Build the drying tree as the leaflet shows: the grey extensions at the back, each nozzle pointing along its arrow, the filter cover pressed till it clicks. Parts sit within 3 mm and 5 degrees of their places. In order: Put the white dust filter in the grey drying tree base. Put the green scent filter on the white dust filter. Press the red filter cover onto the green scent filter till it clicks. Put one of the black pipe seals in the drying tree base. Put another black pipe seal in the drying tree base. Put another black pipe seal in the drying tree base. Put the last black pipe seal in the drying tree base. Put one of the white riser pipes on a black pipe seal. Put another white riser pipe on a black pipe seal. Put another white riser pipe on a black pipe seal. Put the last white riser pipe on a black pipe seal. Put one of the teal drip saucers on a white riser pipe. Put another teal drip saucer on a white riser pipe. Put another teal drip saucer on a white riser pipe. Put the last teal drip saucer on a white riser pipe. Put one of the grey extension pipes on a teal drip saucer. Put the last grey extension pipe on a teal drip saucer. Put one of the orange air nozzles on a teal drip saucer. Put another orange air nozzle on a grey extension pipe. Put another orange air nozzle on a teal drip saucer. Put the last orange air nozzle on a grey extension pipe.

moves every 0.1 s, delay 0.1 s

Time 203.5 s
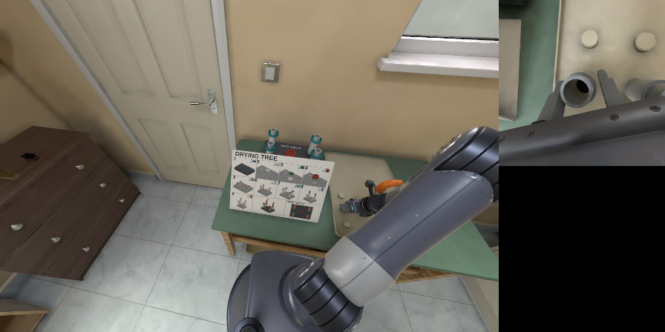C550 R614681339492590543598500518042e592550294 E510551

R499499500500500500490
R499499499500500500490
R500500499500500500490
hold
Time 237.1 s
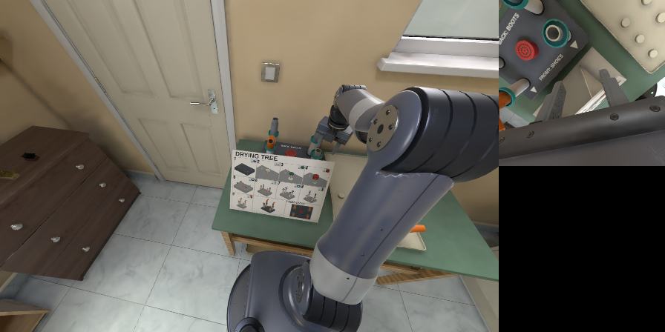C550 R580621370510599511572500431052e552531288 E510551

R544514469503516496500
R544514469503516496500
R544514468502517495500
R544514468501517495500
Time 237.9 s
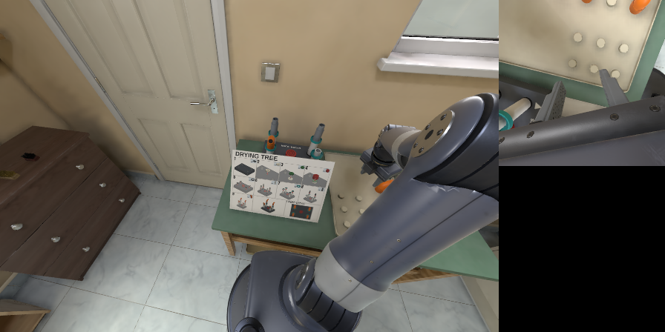C550 R619633342527596509530501404052e561530280 E510551

R543514469500515495500
R543514468500514496500
R543516469500513496500
R543518469500513496500
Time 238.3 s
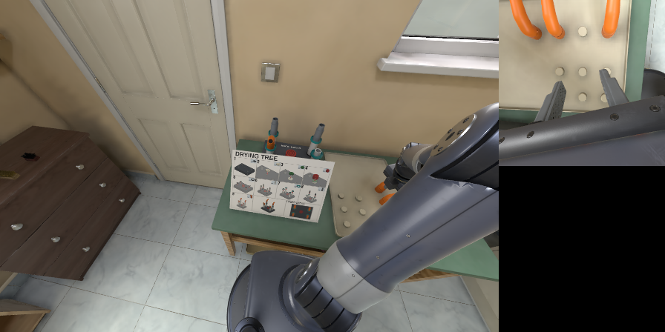C550 R638640328534594503507500400052e569532281 E510551

R541522471500512496500
R538527473499511496500
R531532477499510497500
R523533484499508497500
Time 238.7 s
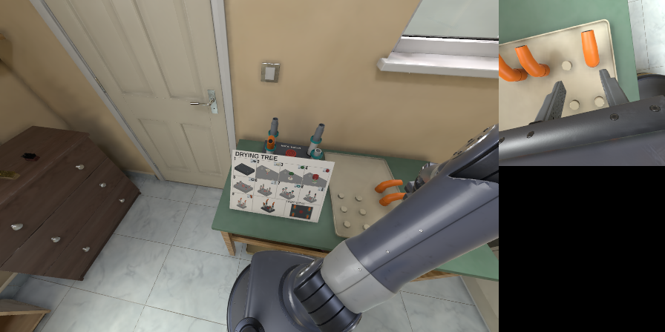C550 R656650315538592496489500401052e581538282 E510551

R513527491
R506520497500501499500
R502510499
hold
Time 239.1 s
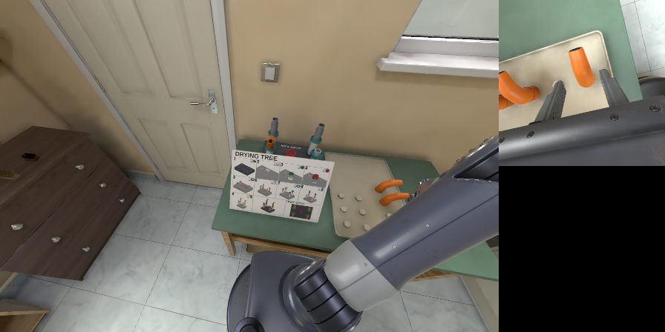C550 R663662310540591492482500402052e591545285 E510551

hold
hold
R499500500
R499504500
R498513500
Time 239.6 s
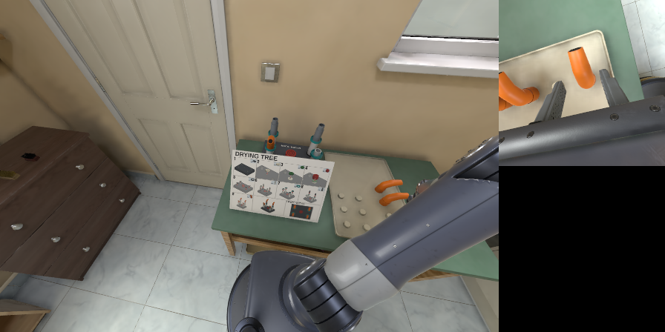C550 R663663310540591492481500402052e591545285 E510551

R498523499
R499533500
R500536500
R500533500
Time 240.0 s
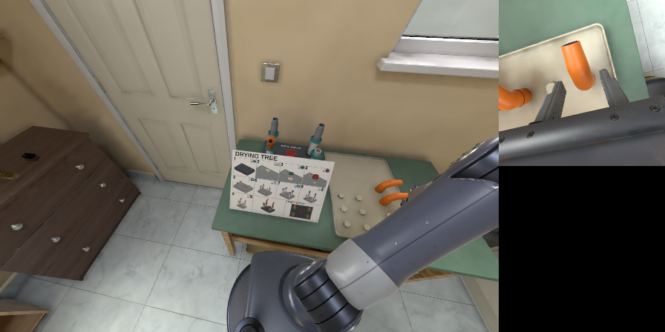C550 R662673310540591492482500402052e596550289 E510551

R499527499
R499518499
R499510500
hold
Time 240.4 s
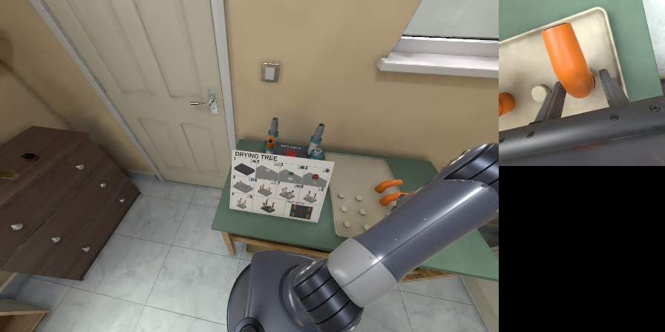C550 R662685310540591492482500402052e602558292 E510551

R500500500
hold
R499499499500500500460
R499499499500500500460
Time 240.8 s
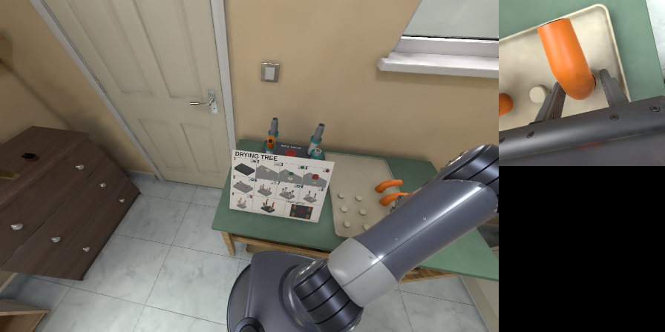C550 R662686310540591492482500402052e602559292 E510551

R500499500500500500460
R500500500500500500460
R499500499500500500490
R499500499500500500490
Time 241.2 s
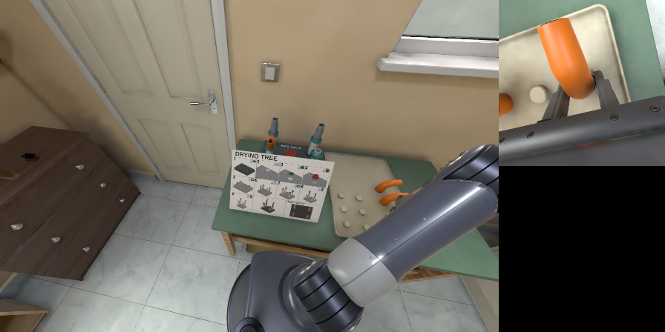C550 R662686310540591492482500402037e602559292 E510551

R499500500500500500490
R500500500
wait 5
R499489499
R498476500
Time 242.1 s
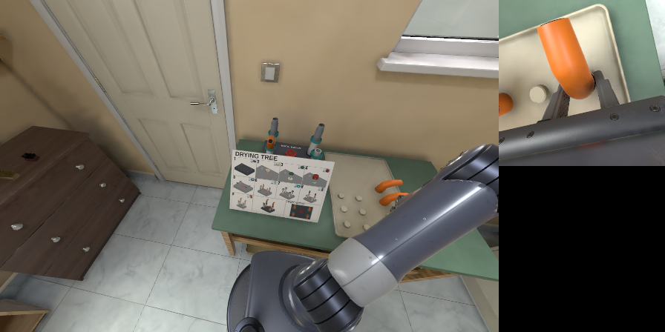C550 R662686310540591492482500402037e602559292 E510551

R494463506500497500500
R487456513500495500500
R478456521500493500500
R471462528500490500500
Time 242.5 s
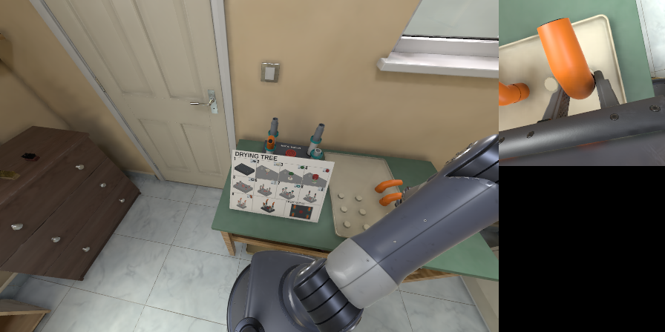C550 R659672313540591494485500401037e594549289 E510551

R467469532500489500500
R465474534500488500500
R463478536500487501500
R463480537500486501500
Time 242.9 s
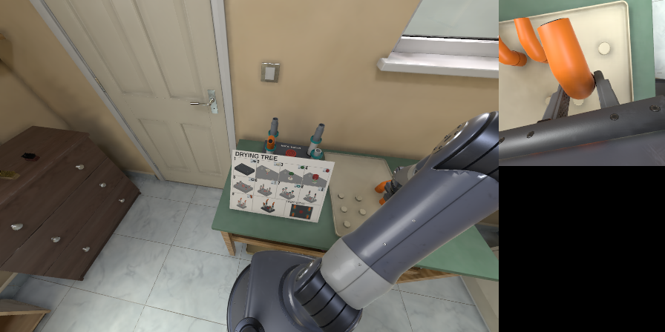C550 R646657327541591500501500400037e579540289 E510551

R462482538500486500500
R462483537501486500500
R462484537501485501500
R462483538500484500500
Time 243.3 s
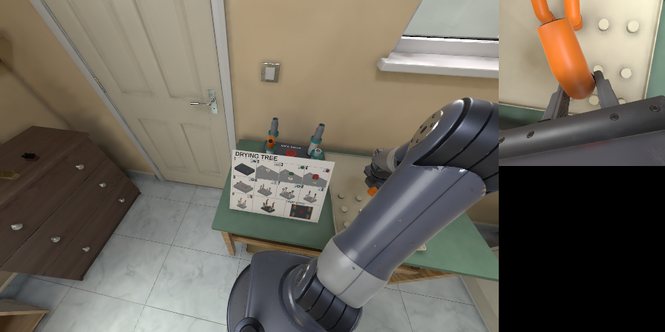C550 R629649343540591509522500403037e569536290 E510551

R462484538500484500500
R462483538500484500500
R462483537500484501500
R462483538501483501500
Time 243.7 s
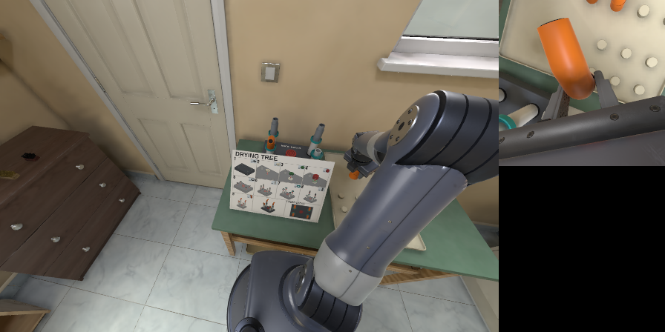C550 R613642360537591518545499411037e561534291 E510551

R462484537501484500500
R462483537500484500500
R462483537500484501500
R462484537501484501500
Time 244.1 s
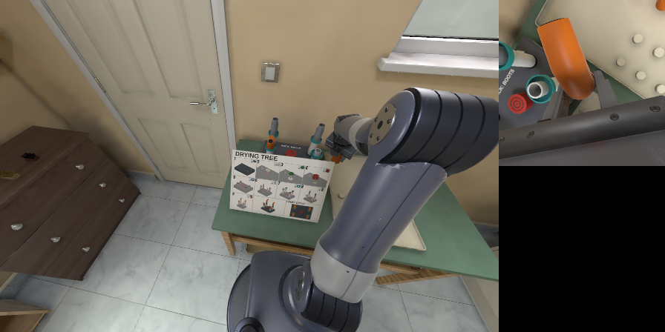C550 R596635377531591526566499425037e555534294 E510551

R462484537501484500500
R461482537500484500500
R461483537500485500500
R462483536501486500500
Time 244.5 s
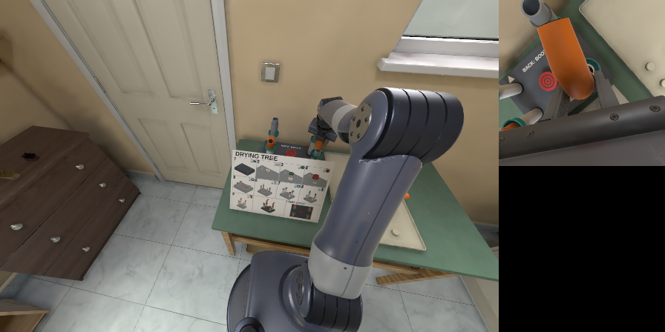C550 R579627394524591533582499443037e550536299 E510551

R462483536501487501500
R462482536500487501500
R462483536500488500500
R462483535501489500500
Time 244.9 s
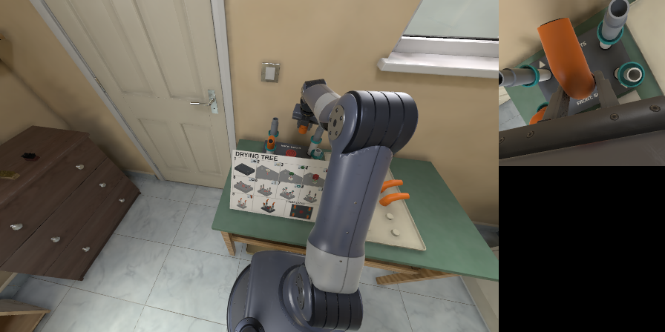C550 R562620410516592537592500461037e546541307 E510551

R466486532501490500500
R471489528501492500500
R480498519500495501500
R488505510
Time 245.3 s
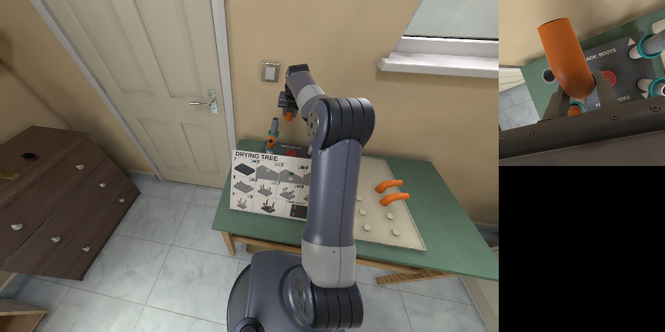C551 R547614425511591539597499475037e541549317 E510551

R496504504501499500500
R500500500
hold
hold
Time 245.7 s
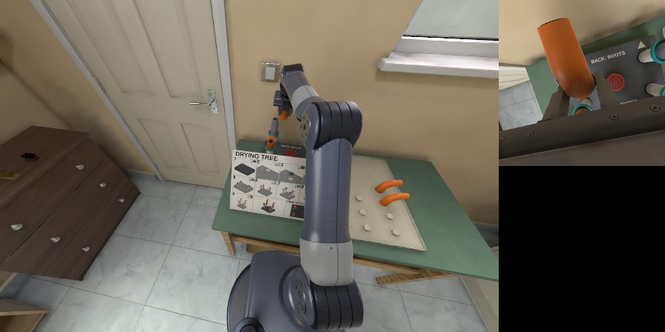C551 R543616428509591540597500477037e540552320 E510551

R495500503
R488502507
R484504509
R483504509
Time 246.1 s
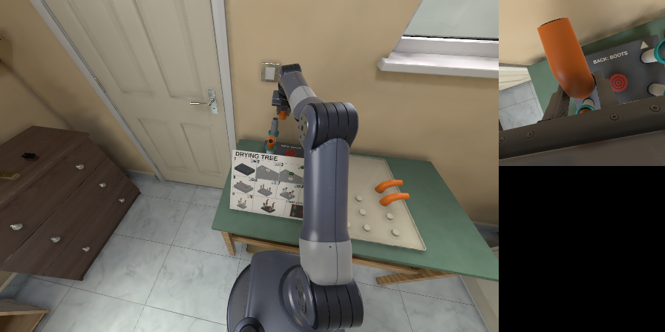C551 R541617430509591540597500477037e539554322 E510551

R487505507
R491505504
R496505501
R500503500
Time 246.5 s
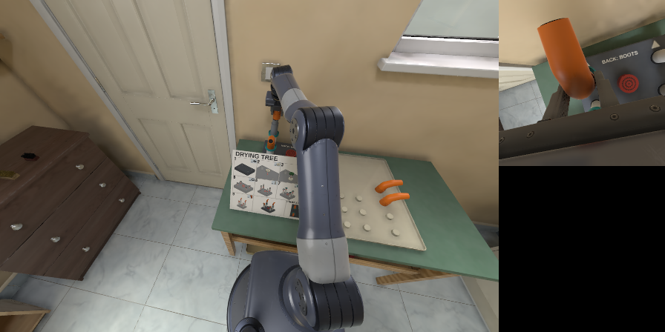C551 R535620433509591540597500477037e536558325 E510551

R501505499
R501508499
R501511499
R501513498500499500500
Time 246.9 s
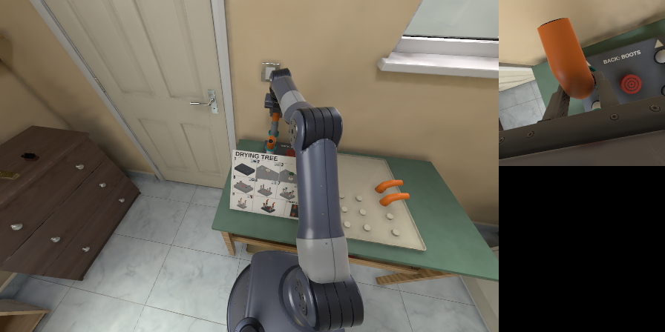C551 R534622434509591540597500477037e536559326 E510551

R501511499
R501507499
R501503499
hold
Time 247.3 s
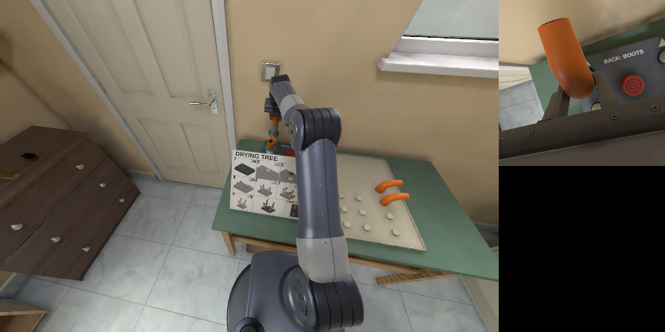C551 R534627434509591540598500478037e536560326 E510551

hold
R500500498500500500514
R500500498500500500513
hold
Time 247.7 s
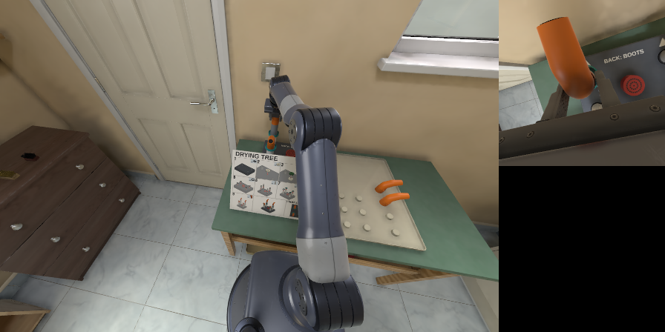C551 R534628433509591540598500478044e536559326 E510551

hold
R501499499
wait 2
R501487499
R501475499
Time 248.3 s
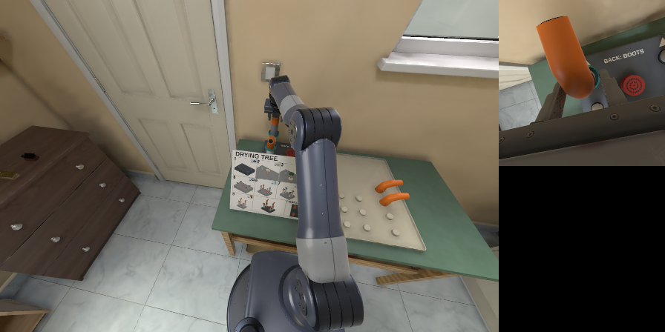C551 R534627433509591540598500478050e536560326 E510551

R501462499
R501454498
R506458495500499500500
R513469491499498500505
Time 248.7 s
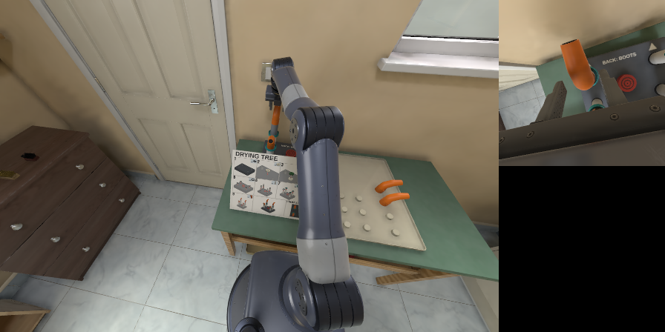C551 R535610433509591540598500478050e536558325 E510551

R525484484498495501500
R536496477498491501500
R543506472498489500497
R543513471497488500500
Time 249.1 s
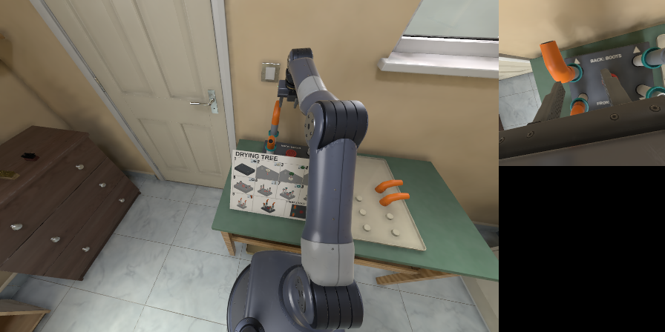C551 R547605426504592538599500488055e542551319 E510551

R543517471496487500500
R544518470496486500500
R543517471496485500500
R543517471495485499500
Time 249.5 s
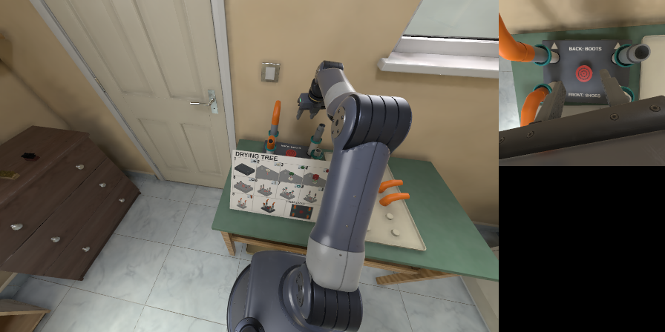C551 R566613413497594534600500509052e551545311 E510551

R544518470495484499500
R543518470496483499500
R543517471496483498500
R544517471496483498500
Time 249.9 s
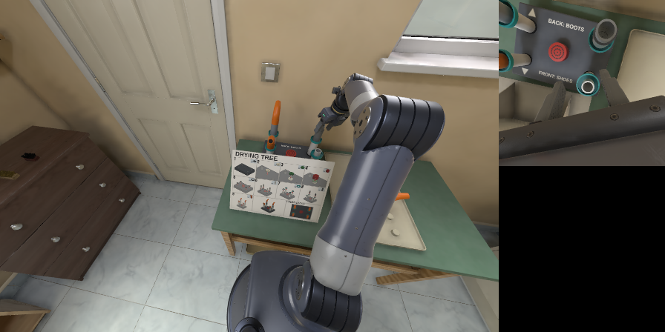C550 R585621400491596526594500533052e560544308 E510551

R544517471496483498500
R545518470495482497500
R543518471495482497500
R544518472496483497500
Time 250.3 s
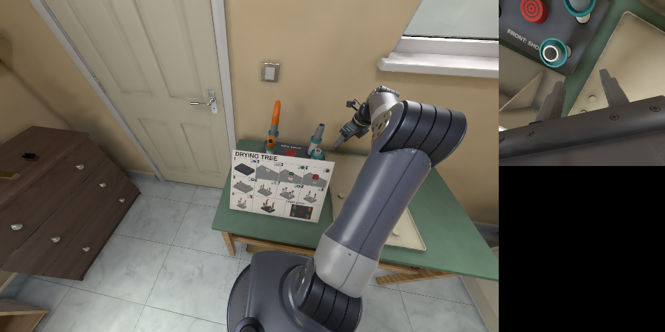C550 R604629388488598516582500557052e570546307 E510551

R545518471497483497500
R544517471497483496500
R544517471497483496500
R544517472497484496500
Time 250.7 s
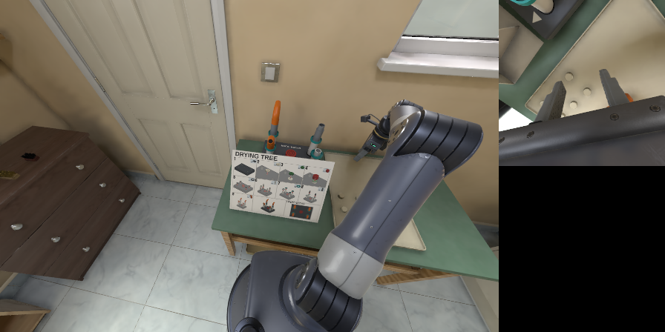C550 R624637375489599509564500577052e580551306 E510551

R545517472498484496500
R544517472498484496500
R544517472498486496500
R544517472498487496500
